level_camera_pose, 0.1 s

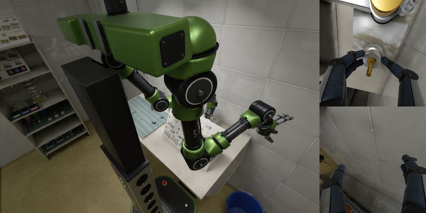R 538 645 543, 82 50 26, 44 -86 28, 126, tips 0 -75 146, 12 74 147, -12 74 147. L 292 834 895, -7 100 -7, 68 9 73, 37, tips 0 27 145, 12 -26 147, -12 -27 147. Base. Camera 939, -7 61 79, 99 12 0
R634661386582550526544414528126t500500500i500500500m500500500 L573708474493600493568509573037t500500500i500500500m500500500 B500500500

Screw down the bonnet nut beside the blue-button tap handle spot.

L573708474498600491520509598044t500505500i500495500m500496500
